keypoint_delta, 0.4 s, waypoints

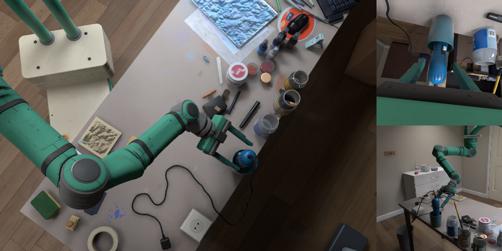R 197 1185 132, 73 54 -41, 49 -1 87, 86. Camera 1353, 1 98 20, 100 -1 0

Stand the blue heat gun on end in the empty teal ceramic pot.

R443455531499500499499500499
